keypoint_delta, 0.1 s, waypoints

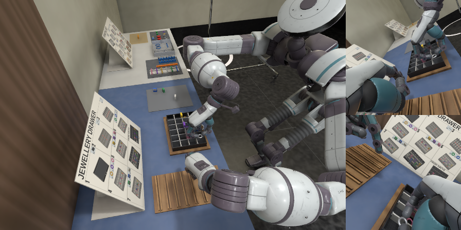R 84 699 609, 2 100 -4, -97 1 -24, 5, tips 24 39 133, 27 73 136, 9 55 83. L 46 651 374, -10 98 17, 51 20 -84, 0, tips 45 -96 117, 40 -136 150, 7 -50 80. Base. Camera 742, -4 68 73, 100 5 0

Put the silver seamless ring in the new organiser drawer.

R501508493495500497504500499t501503499i501497499m500500500 L499499502501500497501501497t500499501i499501500m500500501 B501500500
